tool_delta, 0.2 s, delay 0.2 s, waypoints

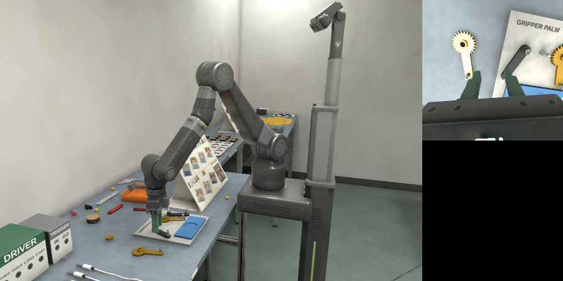R -191 570 1034, 0 100 1, 6 -1 100, 42. Base. Camera 644, 0 24 97, 100 0 0

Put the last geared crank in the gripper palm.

R511441519501500504500 B501500500
